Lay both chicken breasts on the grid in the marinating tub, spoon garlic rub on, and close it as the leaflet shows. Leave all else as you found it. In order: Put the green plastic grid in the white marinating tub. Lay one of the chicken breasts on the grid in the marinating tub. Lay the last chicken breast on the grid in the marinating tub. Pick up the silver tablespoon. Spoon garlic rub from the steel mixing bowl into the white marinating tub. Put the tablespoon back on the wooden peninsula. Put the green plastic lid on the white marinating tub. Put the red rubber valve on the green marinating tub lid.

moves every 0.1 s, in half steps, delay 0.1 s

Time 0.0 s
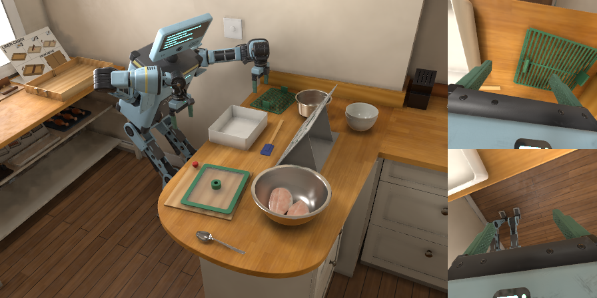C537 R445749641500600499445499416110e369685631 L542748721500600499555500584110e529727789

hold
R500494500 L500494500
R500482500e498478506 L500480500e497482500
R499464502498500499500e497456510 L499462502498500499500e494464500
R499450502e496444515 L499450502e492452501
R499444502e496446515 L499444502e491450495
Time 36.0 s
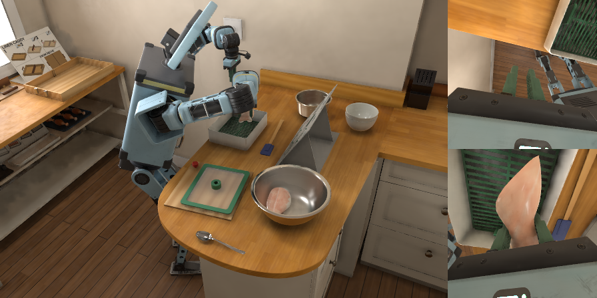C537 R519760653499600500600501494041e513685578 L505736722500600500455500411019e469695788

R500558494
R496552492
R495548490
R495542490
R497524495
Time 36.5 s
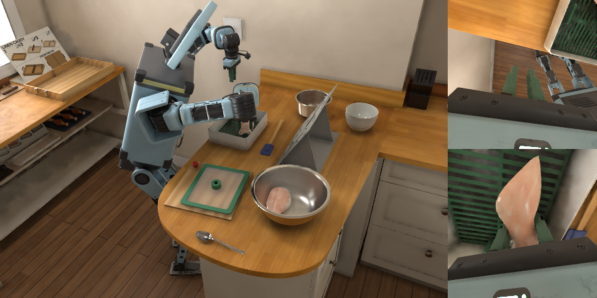C537 R519776651499600500600501494041e515693579 L505736722500600500455500411019e469695788

R498508499
hold
hold
R500500500500500500529
hold
hold
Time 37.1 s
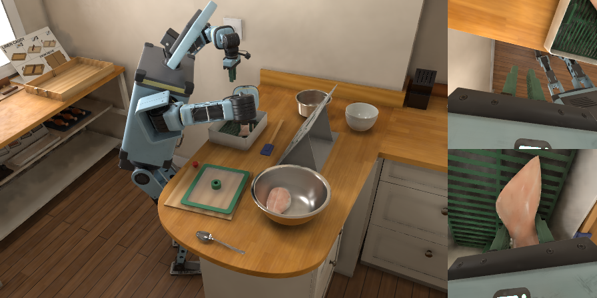C537 R518778651499600500600501494053e516695579 L505736722500600500455500411019e469695788

hold
R500478500
R500444500e491462492
R501418496501500498520
R502412491
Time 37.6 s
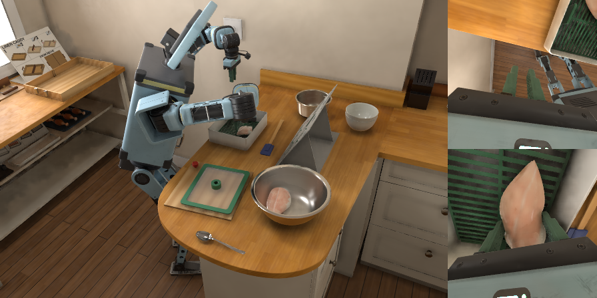C537 R518772651499600500600501494070e515692578 L505736722500600500455500411019e469695788

R506426471500504500500
R518448439500512500500
R523470414502516501500e469484416
R525484403502516501500
R526488401501518498500
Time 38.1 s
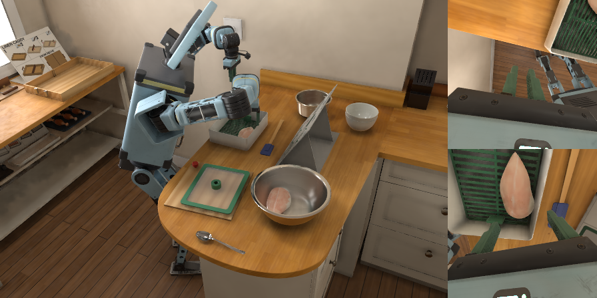C537 R522755639500600501599500486090e509683563 L505736722500600500455500411019e469695788

R526490401501518498500
R529488401501518498500e449506418
R527488400502518501500
R526488401502516501500
R526490401501516498500
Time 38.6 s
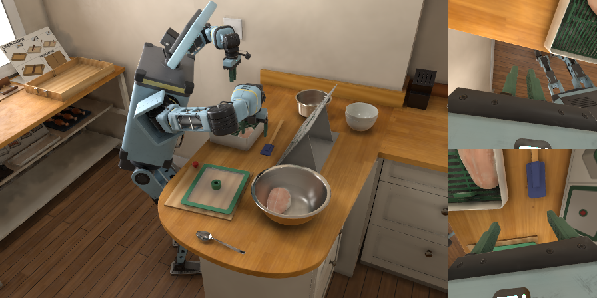C537 R529752611501600503595500470090e496686540 L505736722500600500455500411019e469695788

R527488403501518498500e447514445
R527488403501518498500e449514452
R527488403501518498500e451518456
R527490400500518500500e456518463
R527490400500518500500e459512471
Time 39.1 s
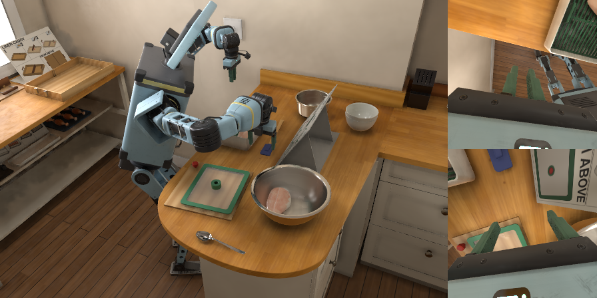C537 R536749584503600505589500454090e481691525 L505736722500600500455500411019e469695788

R529490401501518498500
R527488403501518498500
R526486401500518497500
R527490400500518497500
R527490403501516498500
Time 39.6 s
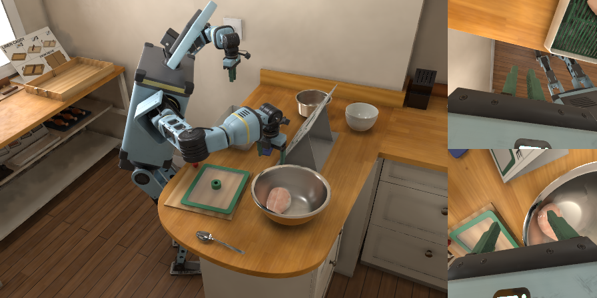C537 R543746556504600506580500440090e472695518 L505736722500600500455500411019e469695788

R527488403501516498500e490500497
R527488400501518498500e496496499
R529488401500518497500e503494503
R529488401500518497500
R522490424500514497500
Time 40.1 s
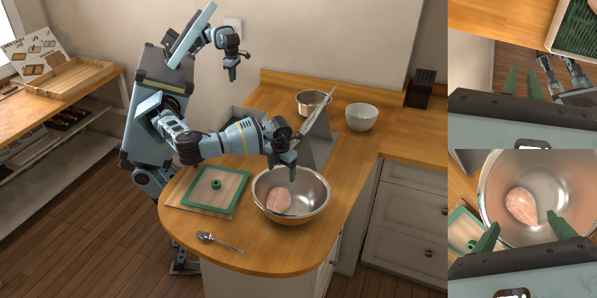C537 R550743529507600507569500428090e470696517 L505736722500600500455500411019e469695788

R510498467
hold
hold
R500500500
R499514504503496505512
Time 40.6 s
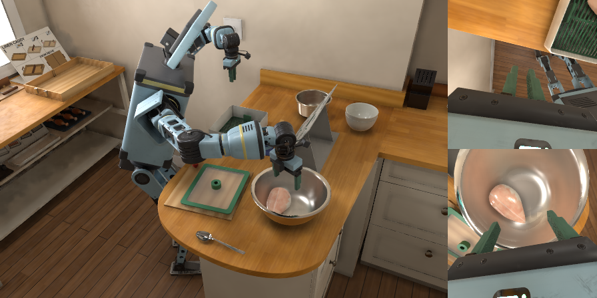C537 R553741519508599506564500423090e471696518 L505736722500600500455500411019e469695788

R497536516508490515500
R495552525512484520500
R495558527513482522500
R494558526514482520500
R494558526514484520500
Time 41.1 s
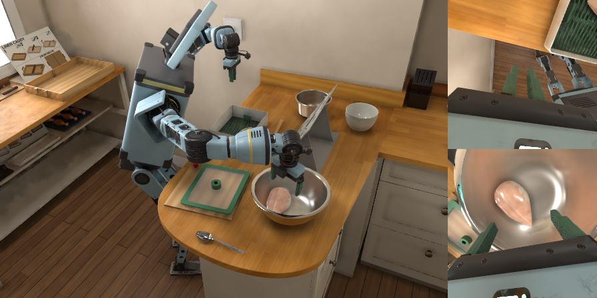C537 R552751523494599515571515431102e478698521 L505736722500600500455500411019e469695788

R492560525513486519500
R489564522508488515500e527518518
R487562518504492508500
R486556517
R487546512
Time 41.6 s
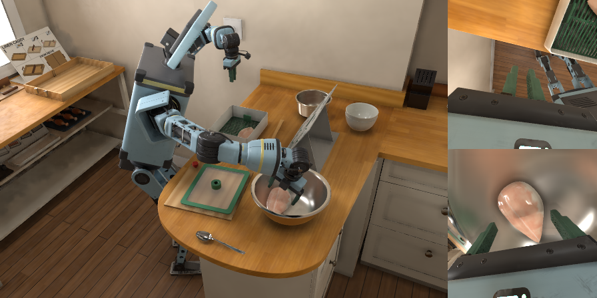C537 R549768530477595522575532442102e486704526 L505736722500600500455500411019e469695788

R492530506
R500520500497502495500
R512514492490502487500
R517514486486500483500
R519514484484500481500
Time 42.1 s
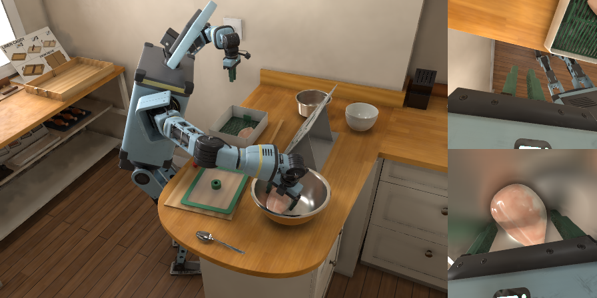C537 R548776531481596519576527441103e483706524 L505736722500600500455500411019e469695788

R520514483484502479500
R521512484484502479500
R521510484484502484500
R521508484486500491500
R521506484490500497500
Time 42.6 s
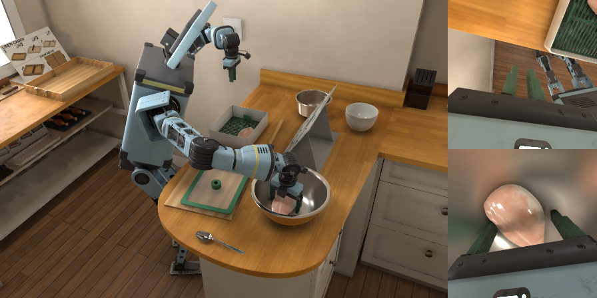C537 R553779527497600506579506438103e480706521 L505736722500600500455500411019e469695788

R520506486493500496500
R515506489
R508504494
hold
hold
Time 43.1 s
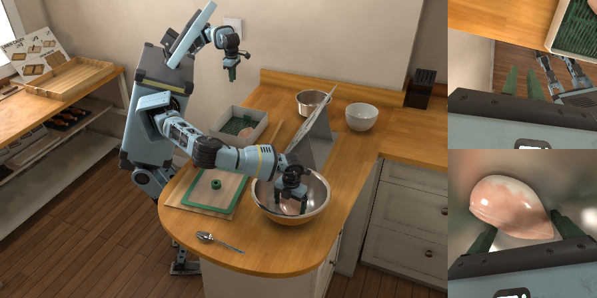C537 R557780523499600500579501439103e483707523 L505736722500600500455500411019e469695788

R501500498
R502498501498492499500
R502498507498478499500e502492501
R504496511498470499500
R502498513500466500500
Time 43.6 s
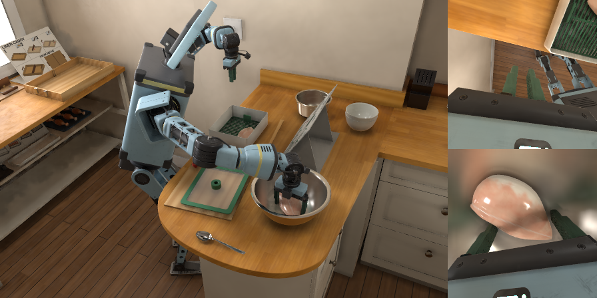C537 R557780524500600500585500448102e483706523 L505736722500600500455500411019e469695788

R501500514500464500500
R500500513500464500500
R501500511500466500500
R501500511500466500500
R502500510500472500486
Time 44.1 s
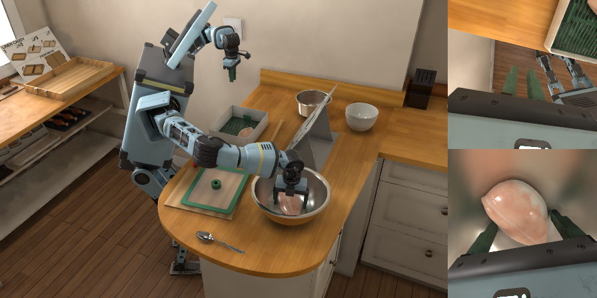C537 R558780528500600500598500478102e483706524 L505736722500600500455500411019e469695788

R500504506
R499506502501498498472
R500504497
R501502493500500500490
R501500490500500500490
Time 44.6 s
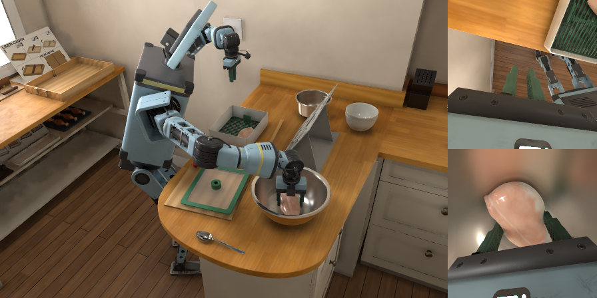C537 R558780528500600500599500488070e483706523 L505736722500600500455500411019e469695788

R499496489500500500490
R498492487500500500490
R498490487500500500490
R499490489500500500490
R501492493498500499490
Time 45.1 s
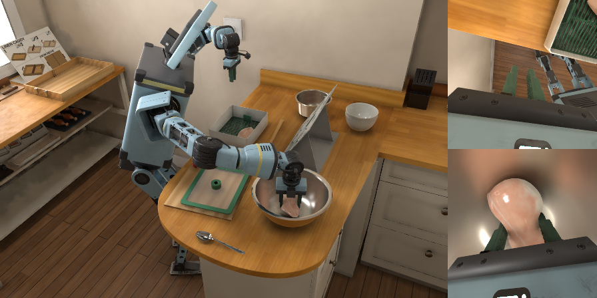C537 R557779525500600500599500488055e483706523 L505736722500600500455500411019e469695788

R500494497498500499490
R500498500500500500490
R500498500500500500490
Re502492501
hold
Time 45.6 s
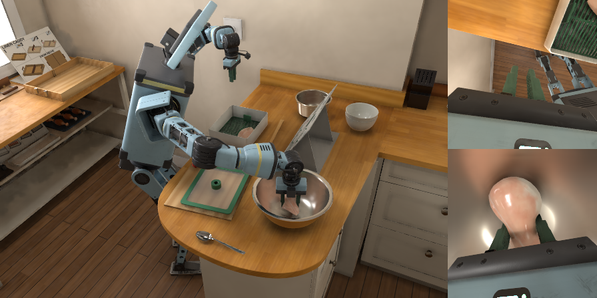C537 R557778525500600500599500488044e482706523 L505736722500600500455500411019e469695788

R500498500502500501493
R500498500502500501504
R500500500500500500505
R500492500
R500474500
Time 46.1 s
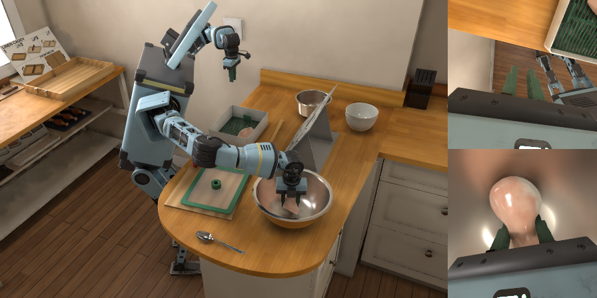C537 R558778525500600500599500488041e482705523 L505736722500600500455500411019e469695788

R500458500
R498448499
R500440497
R498434499
R498440499
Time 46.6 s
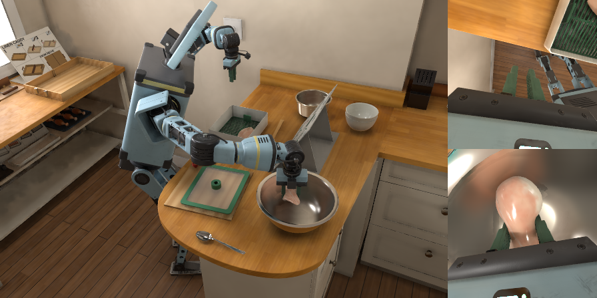C537 R558766524500600500599500488041e481702522 L505736722500600500455500411019e469695788

R500464500
hold
hold
R499498502
hold
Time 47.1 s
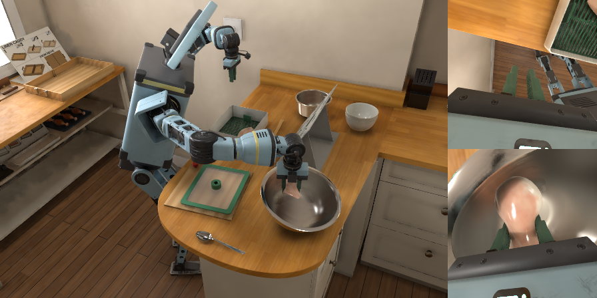C537 R558760524500600500599500488041e480700522 L505736722500600500455500411019e469695788

hold
R500498500
R499500502e502492501
R491510508
R484518513
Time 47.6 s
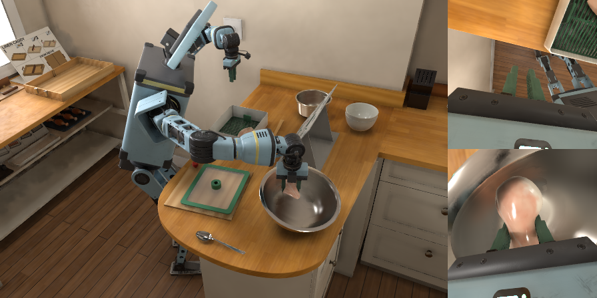C537 R557760525500600500599500488041e480699522 L505736722500600500455500411019e469695788

R480528512
R484530510
R492534506
R497534503
R499534502
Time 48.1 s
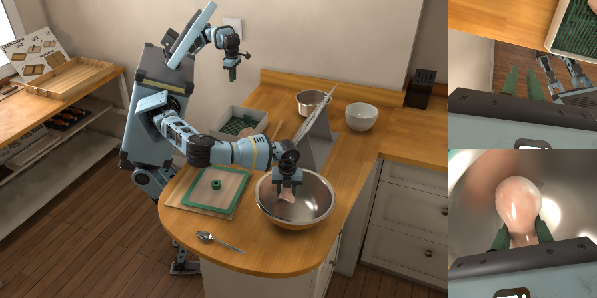C537 R553769527500600500599500488041e477702520 L505736722500600500455500411019e469695788

R500534500
R500536500
R499536502500500500540
R499524502500500500540
R500508500500500500535
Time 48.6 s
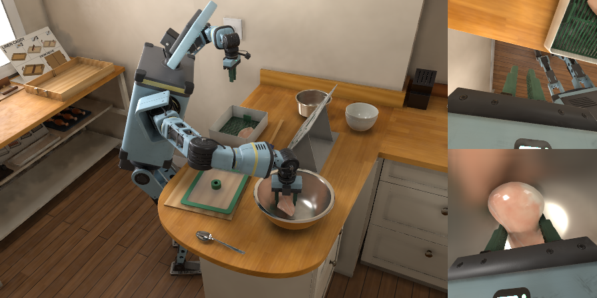C537 R553778527500600500599500488064e478705520 L505736722500600500455500411019e469695788

hold
hold
hold
R500496500
R500472500
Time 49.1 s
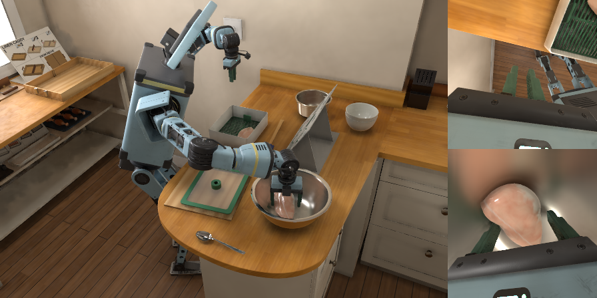C537 R554778527500600500599500488090e479706520 L505736722500600500455500411019e469695788

R500442500e490476497
R501424496e491472498
R502420488503500500500e493474499
R507416477507500501500
R510410467511500499500
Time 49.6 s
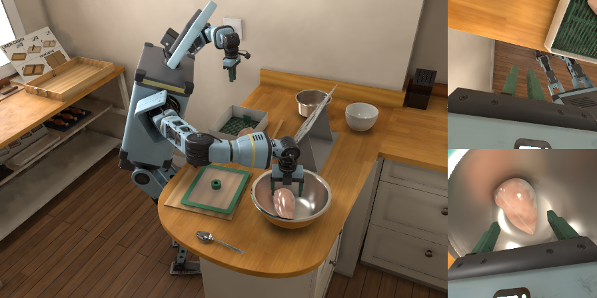C537 R554761525500600502599500487090e477701520 L505736722500600500455500411019e469695788

R512408461511500499500
R512412461511500499500
R508446475
hold
R500500500500500500500
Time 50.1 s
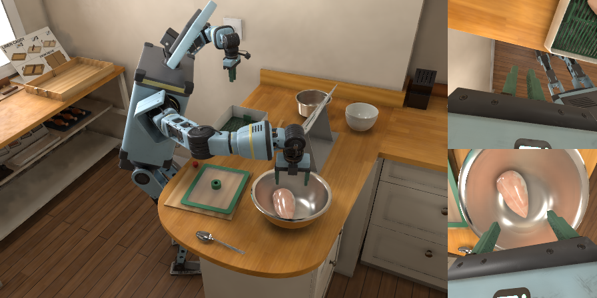C537 R556741517501599510599500487090e480695523 L505736722500600500455500411019e469695788

hold
R500500500
B499499500
B497497501
B494494502
B491491503
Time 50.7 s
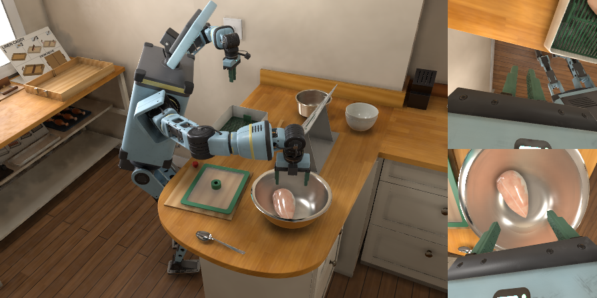C537 R556741517501599510599500487090e479695522 L505736721500600500455500411019e468695787

B489489504
B487487505
B484485506
B482482506
B480480507
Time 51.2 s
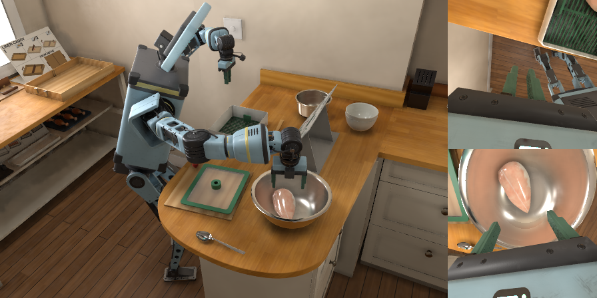C537 R552742512501599510599500489090e475695516 L498736716500600500456500410019e460695781

B478478508
B476476508
B475474509
B473473510
B471471511
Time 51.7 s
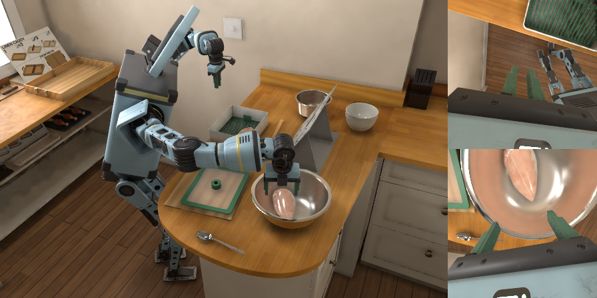C537 R545741503501599510600500492090e468695505 L484736705500600500459500409019e444695769

B469469511
B467467511
B466466512
B465465512
B464463513
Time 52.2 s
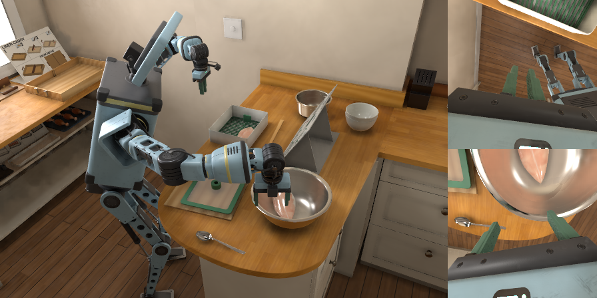C537 R535742490500599510600500496090e458695489 L465736689500600500463500407019e423695752

B463462513
B462462514
B461461514
B461460514
B461460514
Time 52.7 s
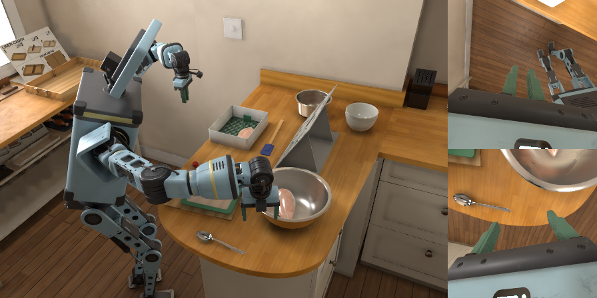C537 R524742474500599510600500502090e448695469 L444736669500600500468500405019e399695730

B460460514
B460460514
B460460514
B460460514
B461460514
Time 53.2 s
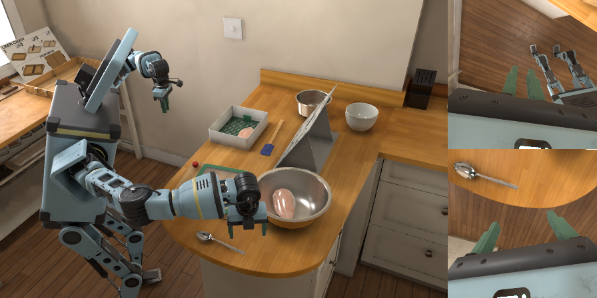C537 R513741456499599510600500507090e437695447 L423736647500600500473500404019e375695705

B461460514
B462461514
B463463513
B464464513
B465464513
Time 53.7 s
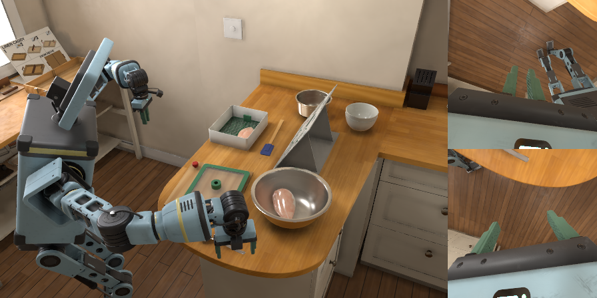C537 R504742438499599510599500512090e428695425 L404736624500600500478500402019e352695679

B466465512
B467467511
B468468511
B470470511
B472472510
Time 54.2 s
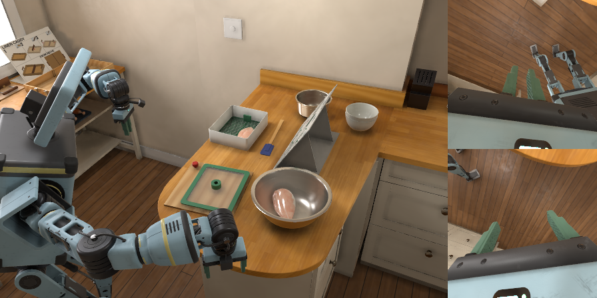C537 R497742422498599510599500517090e422695405 L388736603500600500483500402019e334695656

B474474509
B475475509
B477477508
B479479507
B482482507
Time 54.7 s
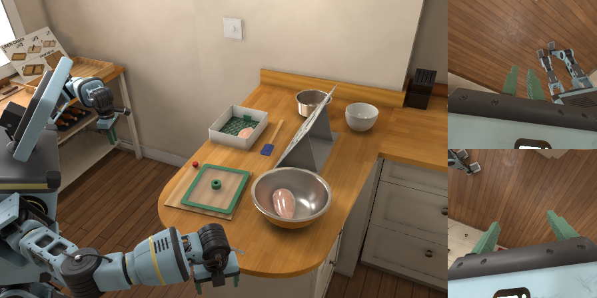C537 R491742410498599510598500520090e417695390 L377736587500600500486500401019e321695638

B484484506
B486486505
B488489504
B491491503
B493493502
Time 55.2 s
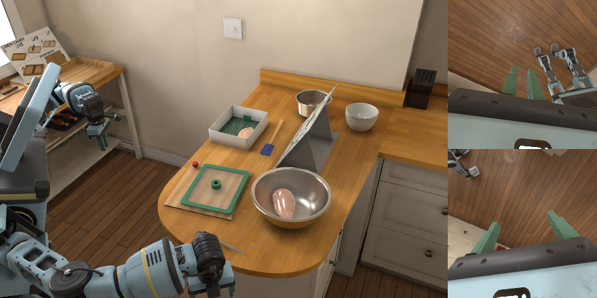C537 R489742402497599510597500522090e415695382 L370736577500600500488500401019e313695627

B496495502
hold
hold
B501498500
B503495501
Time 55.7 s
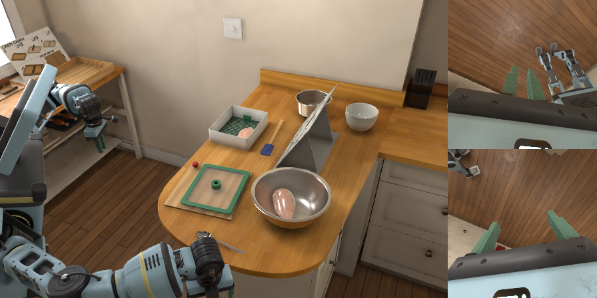C537 R488742401497599510597500523090e414695379 L369736575500600500489500401019e311695624

B505492502
B507489503
B508487504
B509486504
B511484505
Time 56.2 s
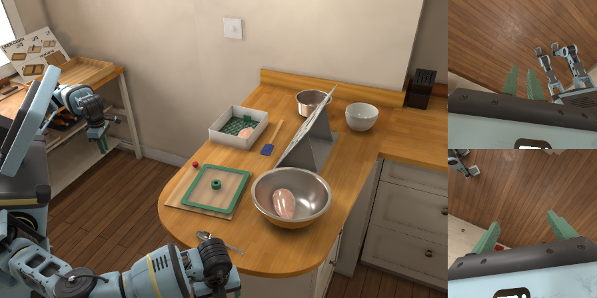C537 R493742399497599510597500524090e420695377 L372736572500600500490500401019e314695621

B512481506
B513479506
B515477506
B517475507
B518474508
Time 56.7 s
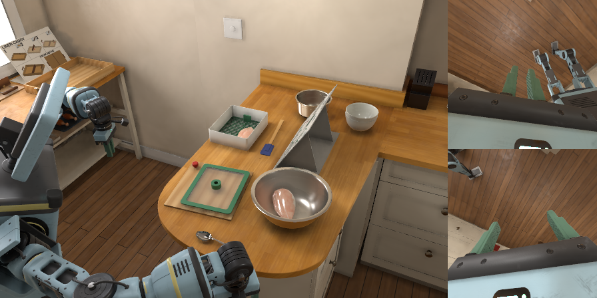C537 R506741396497599510597500526090e433695373 L381736566500600500492500400019e322695614

B518472508
B519471508
B521469509
B522467509
B523466510
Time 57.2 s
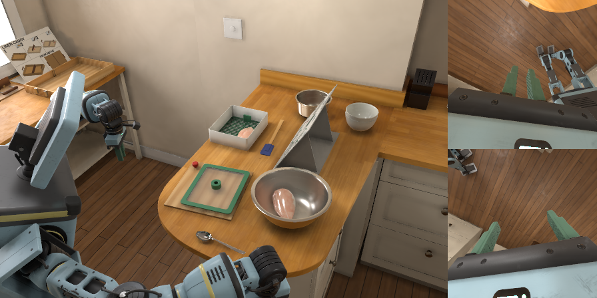C537 R524741392497599510596500529090e452695366 L394736559500600500495500400019e334695604

B523465510
B524464510
B525463511
B525463511
B525462511
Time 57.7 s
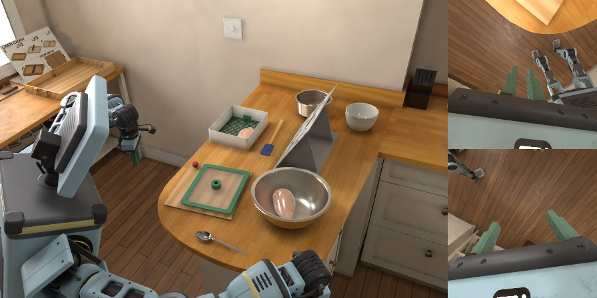C537 R547741388496599510595500533090e476695360 L411736549500600500499500400019e349695593

B526461511
B526461511
B526460511
B527460512
B527460512
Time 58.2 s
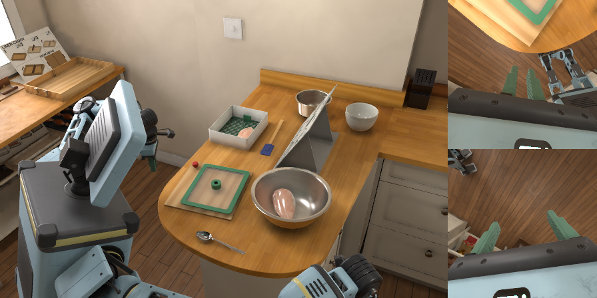C537 R573742385496599510593500537090e503695353 L430736540500600500503500400019e366695580

B526461511
B526461511
B526461511
B525462511
B525463511
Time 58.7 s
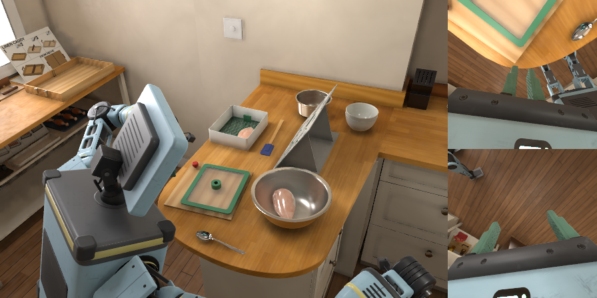C537 R599741383496599510591500541090e531695348 L449736531500600500507500400019e384695569

B525464511
B524465510
B523465510
B522466509
B521468509
